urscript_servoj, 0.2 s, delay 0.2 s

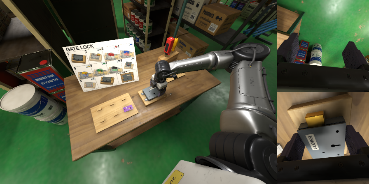R joints 106 72 -121 124 -94 75 154, 401 -359 67, 0 0 -100, -98 22 0, 87. L joints 137 5 51 117 35 91 41, 46 519 444, 0 0 -100, 0 100 0, 94. Torso joints 306. Base. Head -39 58. Camera 213 -44 581, 41 -34 -85, -64 -77 0
servoj([1.8520, 1.2576, -2.1038, 2.1590, -1.6475, 1.3050, 2.6834]) # right
rq_move(18) # right
servoj([2.3851, 0.0917, 0.8939, 2.0344, 0.6152, 1.5849, 0.7120]) # left
rq_move(0) # left
set_torso([0.306])
set_base([0.000, 0.000, 0.0000])
set_head([-0.6893, 1.0136])

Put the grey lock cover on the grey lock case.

servoj([1.8445, 1.2629, -2.1042, 2.1602, -1.6554, 1.2928, 2.6816]) # right
rq_move(54) # right
set_base([0.000, 0.000, 0.0002])
